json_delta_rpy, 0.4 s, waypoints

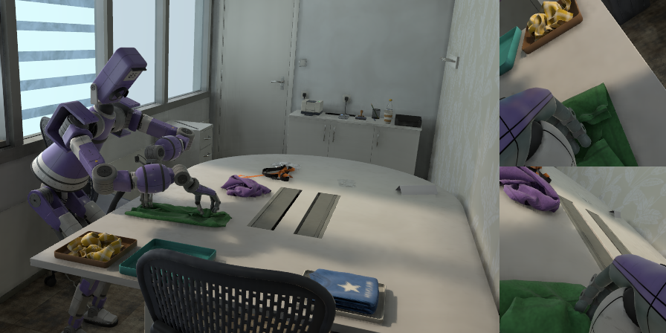R 641 -69 45, 11 13 -99, 64 75 17, 31, tips 15 24 124, 21 70 125, 4 70 125, -12 70 122. L 351 -63 35, -4 16 -99, -23 96 16, 31, tips 15 -24 124, 21 -69 125, 4 -70 125, -13 -70 122. Base. Camera 1368 -1953 782, -27 93 -26, 95 29 6

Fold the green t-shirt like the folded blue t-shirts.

{"right": {"position": {"x": -9.5, "y": -4.4, "z": 33.7}, "rotation": {"roll": -3.5, "pitch": 2.7, "yaw": -0.2}, "thumb": {"thumb_x": 0.0, "thumb_y": 0.1, "thumb_z": 0.0}, "index": {"index_x": 0.0, "index_y": -0.1, "index_z": 0.0}, "middle": {"middle_x": -0.1, "middle_y": 0.4, "middle_z": -0.2}, "ring": {"ring_x": 0.0, "ring_y": -0.7, "ring_z": 0.0}}, "left": {"position": {"x": -4.4, "y": 14.1, "z": 36.7}, "rotation": {"roll": 2.7, "pitch": 0.2, "yaw": 10.7}, "grip": 0.33, "thumb": {"thumb_x": 0.0, "thumb_y": 0.3, "thumb_z": -0.2}, "index": {"index_x": 0.0, "index_y": -0.7, "index_z": -0.2}, "middle": {"middle_x": 0.0, "middle_y": -0.1, "middle_z": 0.0}, "ring": {"ring_x": 0.6, "ring_y": 0.1, "ring_z": -0.1}}, "base": {"forward": 0.0, "left": -0.2, "turn_left": 0.0}}
